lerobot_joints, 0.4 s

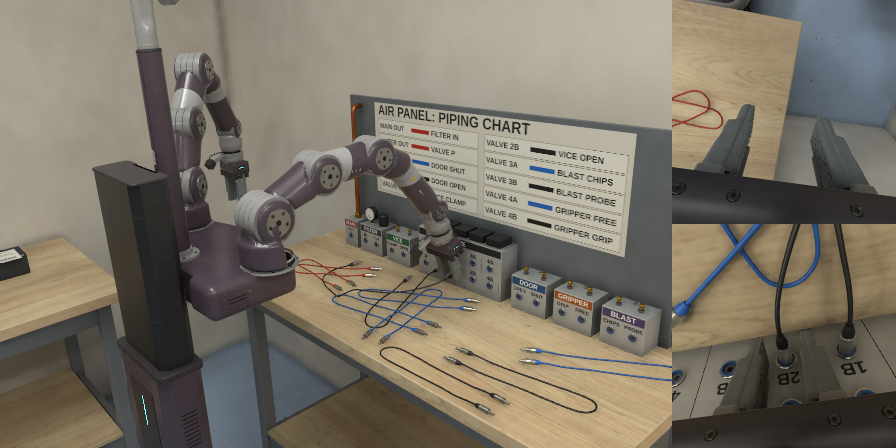R joints 2 64 11 65 3 21 -4, 645 -209 51, 34 0 -94, 1 100 1, 32. L joints 38 20 8 115 1 37 -40, 339 403 224, 1 0 -100, 4 100 0, 54. Torso joints 796. Base. Camera -624 -1283 802, 59 73 -34, 76 -64 -6
{"right_j1.pos": 2.5, "right_j2.pos": 64.4, "right_j3.pos": 10.5, "right_j4.pos": 64.5, "right_j5.pos": 3.3, "right_j6.pos": 20.5, "right_j7.pos": -4.4, "right_grip.pos": 34, "left_j1.pos": 37.8, "left_j2.pos": 19.6, "left_j3.pos": 7.8, "left_j4.pos": 115.4, "left_j5.pos": 0.5, "left_j6.pos": 36.9, "left_j7.pos": -40.5, "left_grip.pos": 57, "t1.pos": 796.1, "forward.pos": 0.0, "left.pos": 0.0, "turn_left.pos": 0.0}

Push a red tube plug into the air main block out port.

{"right_j1.pos": 3.0, "right_j2.pos": 51.3, "right_j3.pos": 15.0, "right_j4.pos": 77.7, "right_j5.pos": -7.3, "right_j6.pos": 16.9, "right_j7.pos": 15.4, "right_grip.pos": 34, "left_j1.pos": 20.8, "left_j2.pos": 20.8, "left_j3.pos": 12.8, "left_j4.pos": 118.4, "left_j5.pos": 6.7, "left_j6.pos": 24.6, "left_j7.pos": -40.2, "left_grip.pos": 34, "t1.pos": 796.1, "forward.pos": -0.1, "left.pos": 0.0, "turn_left.pos": 0.0}
